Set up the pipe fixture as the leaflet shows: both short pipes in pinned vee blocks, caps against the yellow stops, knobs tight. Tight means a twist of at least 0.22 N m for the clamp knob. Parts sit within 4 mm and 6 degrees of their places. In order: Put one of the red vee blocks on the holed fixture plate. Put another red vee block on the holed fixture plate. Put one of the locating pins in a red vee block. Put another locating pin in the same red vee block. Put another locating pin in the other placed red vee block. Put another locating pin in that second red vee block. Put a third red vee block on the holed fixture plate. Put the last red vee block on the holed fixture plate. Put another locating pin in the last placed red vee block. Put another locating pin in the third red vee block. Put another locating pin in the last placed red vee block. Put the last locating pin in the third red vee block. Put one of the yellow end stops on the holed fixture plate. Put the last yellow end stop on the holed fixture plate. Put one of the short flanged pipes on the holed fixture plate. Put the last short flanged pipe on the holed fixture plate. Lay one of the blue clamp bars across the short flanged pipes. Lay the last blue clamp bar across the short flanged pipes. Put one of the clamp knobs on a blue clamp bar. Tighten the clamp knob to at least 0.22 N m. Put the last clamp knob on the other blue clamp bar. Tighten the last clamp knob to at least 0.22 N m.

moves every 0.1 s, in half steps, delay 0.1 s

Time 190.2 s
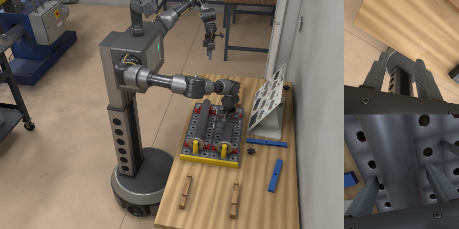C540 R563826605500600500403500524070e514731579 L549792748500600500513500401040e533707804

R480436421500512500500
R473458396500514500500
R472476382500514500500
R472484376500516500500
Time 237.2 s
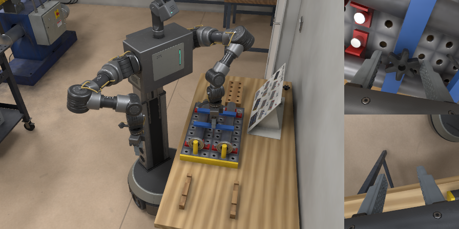C540 R444808551500600500523500597045e388718544 L543812603500600500493500600059e577702636

L500500500498378501500
L499500503498378501500
L499500503500376500500e513518501
L501500502500378500500
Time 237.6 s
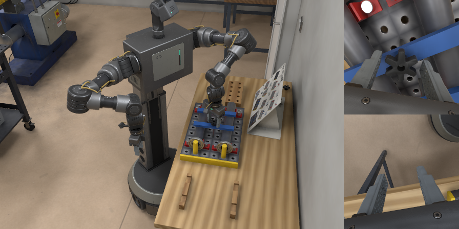C540 R444808551500600500523500597045e388718544 L543812604500600499430501571059e580705637

L500500500500376500500
L500500500500376500500
L500500500500376500500e510520501
L500500500498378501500
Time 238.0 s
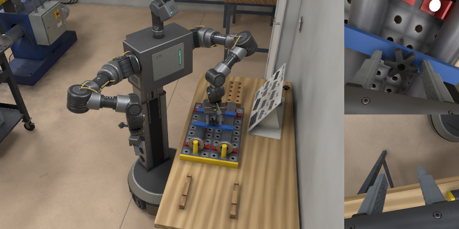C540 R444808551500600500523500597045e388718544 L543812603500600500400500497059e582708637

L500500500498378501500
L500500500500378500500e511516502
L500500500501376502500
L500500500500376500500
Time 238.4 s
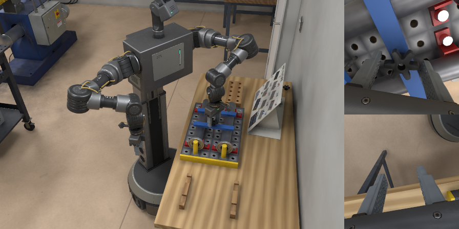C540 R444808551500600500523500597045e388718544 L543812603500600500441500419059e585713638

L500500500500376500500e508518502
L500500500500376500500
L500500500500376500500
L501500502500378500500e508518502
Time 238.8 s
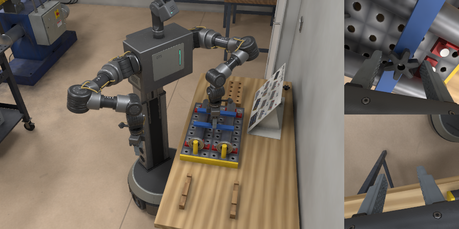C540 R444808551500600500523500597045e388718544 L543812603500600499509499400059e586716638

L500500500498378501500e503508501
L500500500500378500500e500494500
L498500501501386502500e497494499
L500498500500398500500
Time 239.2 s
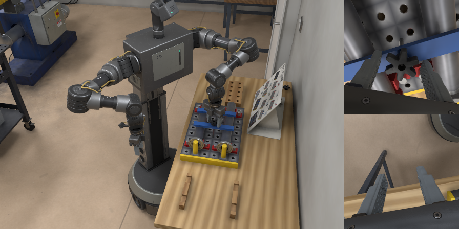C540 R444808551500600500523500597045e388718544 L543812603500600500583499445059e586717638

L500500500500422500500
L501500502500444500500
L501500502498470501500
L500500500498488501500
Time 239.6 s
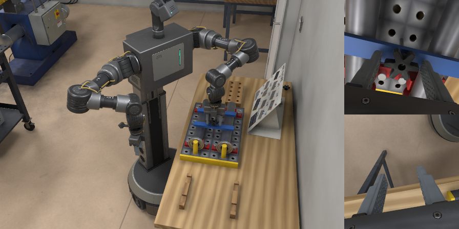C540 R444808551500600500523500597045e388718544 L544812603501600500598499481059e587719638

L500500500500498500500
L500500500500500500460
L500500500500500500460
L500500500500500500460
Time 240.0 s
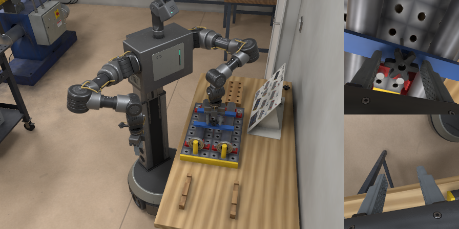C540 R444808551500600500523500597045e388718544 L544812603500600499599500484058e587719638

L500500500500500500460
L498500501500500500490
L498500501500500500490
L498500501500506500490
L498500501500532500500
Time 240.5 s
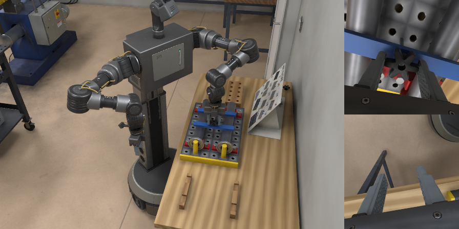C540 R444808551500600500523500597045e388718544 L544812603500600499599499483047e587719638

L498500501500564500500e494484499
L498500501502594499500
L500500500502612499500
L500498500502620499500
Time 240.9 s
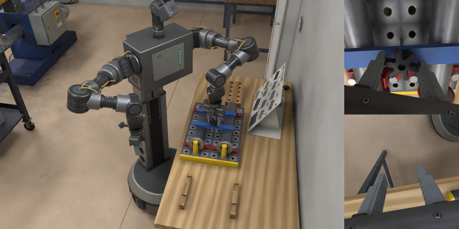C540 R444808551500600500523500597045e388718544 L543812603500600499576500434047e586716638

L500498500500622500500e489478498
L500498500499624498500
L500498500499624498500
L500498500499622498500
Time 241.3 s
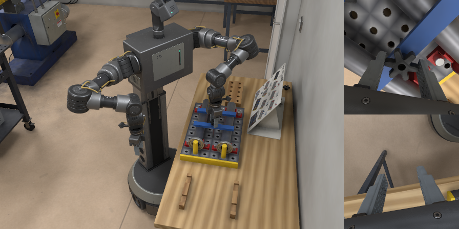C540 R444808551500600500523500597045e388718544 L543812604500600500504500400047e585713638

L500498500499624498500e486476497
L500498500499622498500
L500498500499622498500
L500498500499624498500
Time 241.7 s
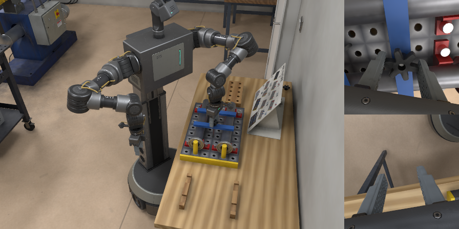C540 R444808551500600500523500597045e388718544 L543812604500600500430500428047e583709638

L500498500499624498500e483474496
L500498500499624498500
L500498500497624499500
L499498498497624499500
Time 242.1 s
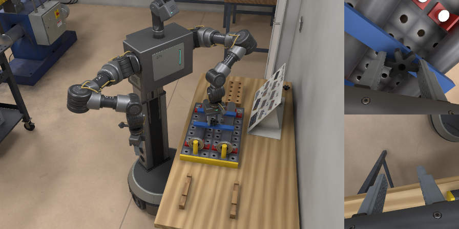C540 R444808551500600500523500597045e388718544 L544812604500600500400500491047e580706637

L499498498497624499500e482476497
L499498498497622499500
L499498498497622499500
L499498498499624498500
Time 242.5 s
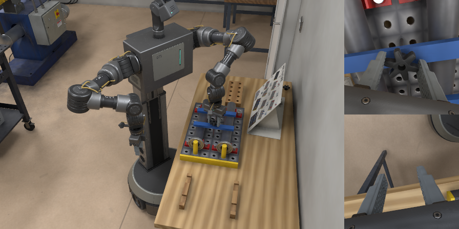C540 R444808551500600500523500597045e388718544 L544812604500600500433500574047e577702636

L499498498499624498500e497496499
L497498499498624501500
L497498499498620501500e504502502
L498498501500614500500e503502501
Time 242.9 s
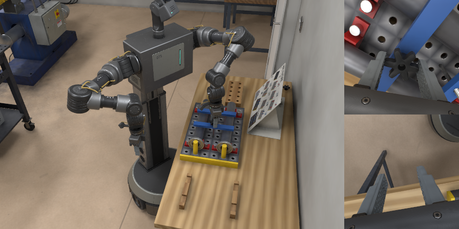C540 R444808551500600500523500597045e388718544 L544812604500600500497500600047e576701636

L498496501500602500500
L498496501498580501500
L498496501498556501500
L498496501500530500500
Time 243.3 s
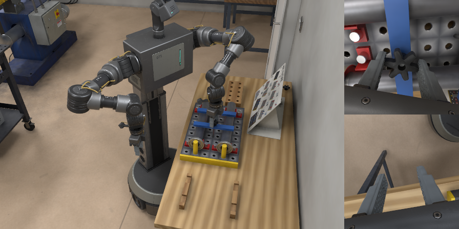C540 R444808551500600500523500597045e388718544 L544812603500600500559500581047e576700636

hold
hold
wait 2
L498496501498500501514
L498496501498500501512
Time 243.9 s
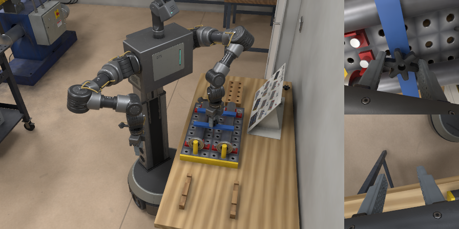C540 R444808551500600500523500597045e388718544 L544813603500600500563500577047e576700636

hold
hold
L500500500500494500500
L502502499500468500500
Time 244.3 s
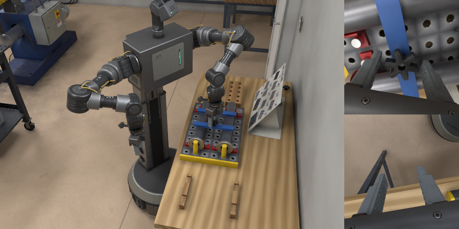C540 R444808551500600500523500597045e388718544 L543812604500600499563500577059e576700636

L500502500500436500500
L500500500500406500500
L501500502500388500500
L501500502500380500500e514516503
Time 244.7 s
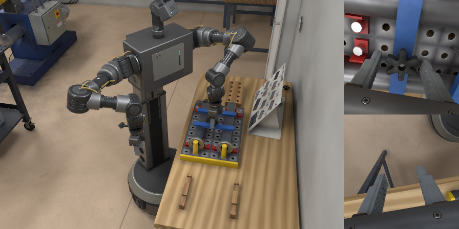C540 R444808551500600500523500597045e388718544 L543812603500600499523500597059e577702636

L501500502500378500500
L500498500500376500500
L500500500500376500500
L500500500498378501500e514518503
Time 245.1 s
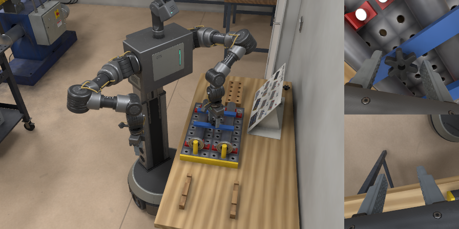C540 R444808551500600500523500597045e388718544 L543812604501600500437500578059e581707637

L500500500498378501500
L500500500500376500500
L498500501501378502500
L500500500500376500500e507518500
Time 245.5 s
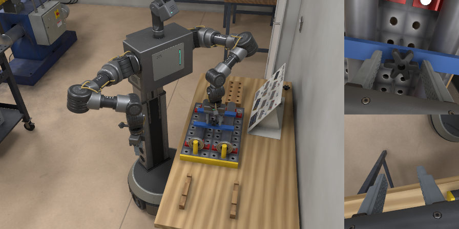C540 R444808551500600500523500597045e388718544 L543812603500600500402500518059e583710637

L501500502500376500500
L500500500500376500500
L500500500500378500500e508516502
L500500500500378500500
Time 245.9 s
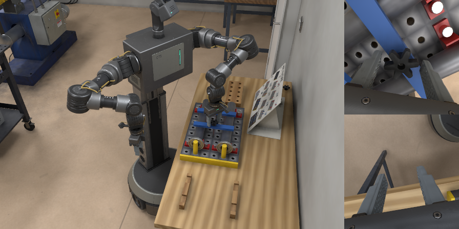C540 R444808551500600500523500597045e388718544 L543812604500600500420500441059e585713638

L500500500500378500500
L500500500500376500500
L501500502500378500500e508518502
L500500500500376500500e502510499
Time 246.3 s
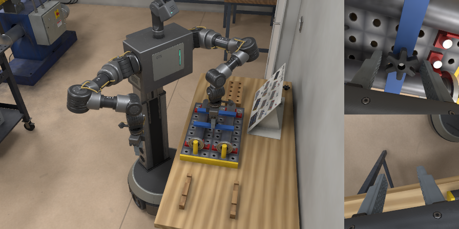C540 R444808551500600500523500597045e388718544 L543812603500600500498500400059e587718638

L500500500500378500500e497492499
L498500501498378501500
L498498501500378500500e503504501
L501500502500386500500e503502501
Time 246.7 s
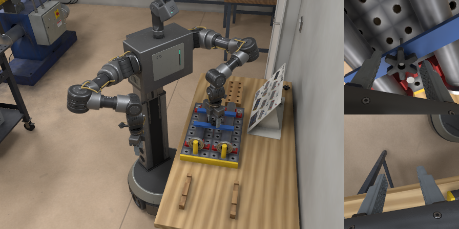C540 R444808551500600500523500597045e388718544 L543812604500600499571499430059e587719638

L502500499500398500500e493488497
L500500500500420500500
L498500501500444500500
L498500501498470501500
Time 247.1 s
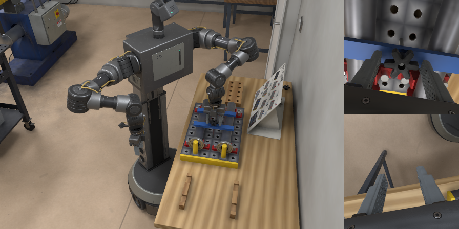C540 R444808551500600500523500597045e388718544 L543812603501600500598499478059e586718638

hold
hold
L500500500500500500460
L500500500500500500460
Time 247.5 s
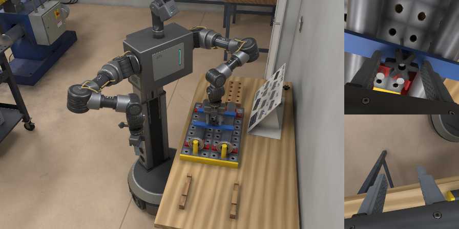C540 R444808551500600500523500597045e388718544 L543812604500600499599499484059e587718638

L500500500500500500460
L500500500500500500460
L500500500501500502490
L500500500501500502490
L500500500501506502490
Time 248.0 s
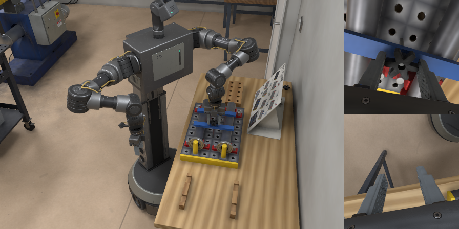C540 R444808551500600500523500597045e388718544 L544812603501600499599499484047e587718638

L498500501501532502500e498488501
L498500501500564500500
L498500501502594499500
L500500500502612499500
